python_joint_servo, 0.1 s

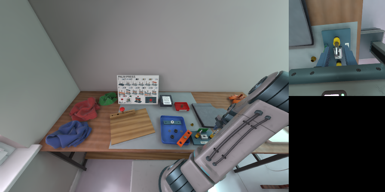R joints 58 29 7 114 -6 37 -135, 343 -359 917, 0 0 -100, -100 1 0, 34. Torso joints 536. Base. Head 0 42. Camera 7 150 1554, 74 0 -67, 0 -100 0
arm.servo_j([1.008, 0.513, 0.130, 1.994, -0.112, 0.640, -2.362])
arm.gripper.move(0.034)
torso.move(0.536)
base.move(0.000, 0.000, 0.000)
head.move(0.002, 0.734)

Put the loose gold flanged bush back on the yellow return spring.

arm.servo_j([0.994, 0.446, 0.147, 1.970, -0.099, 0.734, -2.345])
